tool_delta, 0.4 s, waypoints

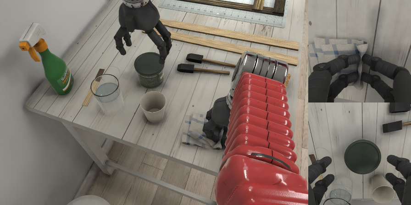R -61 438 471, 0 100 0, 93 0 -37, 97, tips 18 -57 147, 18 56 147, -18 57 147, -18 -57 147. L 129 548 267, -10 99 4, 94 10 -31, 1, tips 18 10 143, 18 -6 142, -18 -9 143, -18 9 142. Camera 561, -6 82 56, 100 8 0

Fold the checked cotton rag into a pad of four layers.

R500500500500500500501t500500500i500500500m500500500r500500500 L500500500500500500517t500506504i500488505m500490504r500507504
